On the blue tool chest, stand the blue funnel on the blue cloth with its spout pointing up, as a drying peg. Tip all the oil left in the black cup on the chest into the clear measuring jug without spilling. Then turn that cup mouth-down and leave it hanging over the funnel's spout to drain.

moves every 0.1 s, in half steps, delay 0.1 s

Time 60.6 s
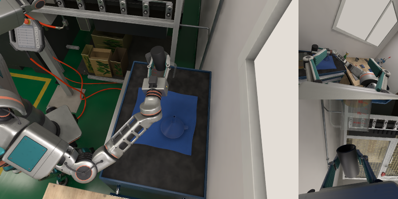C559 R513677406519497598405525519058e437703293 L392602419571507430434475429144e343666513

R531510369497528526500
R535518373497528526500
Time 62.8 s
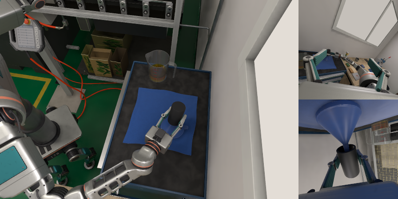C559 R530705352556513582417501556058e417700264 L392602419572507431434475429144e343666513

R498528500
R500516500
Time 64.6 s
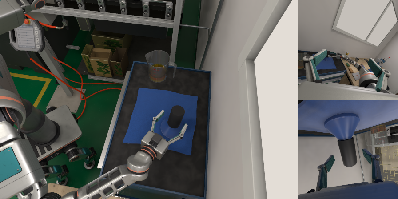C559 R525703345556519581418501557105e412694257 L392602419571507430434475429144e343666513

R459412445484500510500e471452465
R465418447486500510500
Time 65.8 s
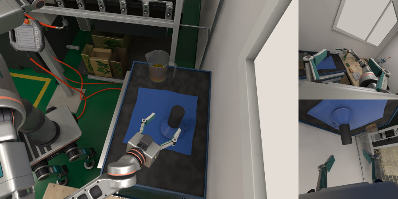C559 R515681331553536577418500557105e406682249 L392602419572507430434475429144e343666513

hold
hold
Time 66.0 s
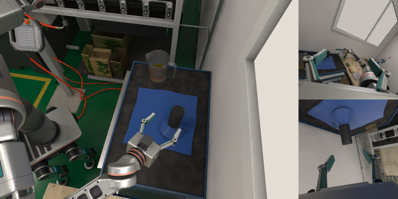C559 R515681331553536577418500557105e406682249 L392602419572507430434475429144e343666513

hold
hold
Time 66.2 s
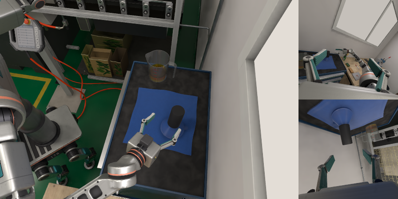C559 R515681331553536577418500557105e406682249 L392602419572507430434475429144e343666513

hold
hold
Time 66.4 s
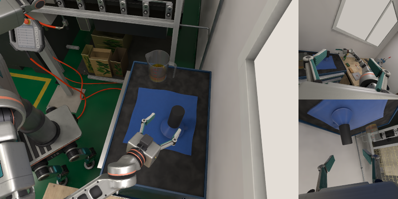C559 R515681331553536577418500557105e406682249 L392602419572507430434475429144e343666513

hold
hold
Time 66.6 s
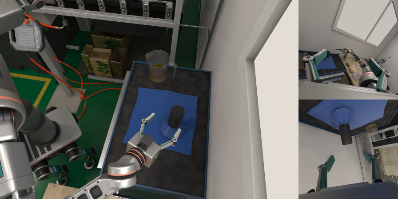C559 R515681331553536577418500557105e406682249 L392602419572507430434475429144e343666513

hold
hold
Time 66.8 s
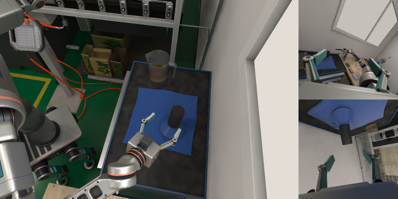C559 R515681331553536577418500557105e406682249 L392602419572507430434475429144e343666513

done
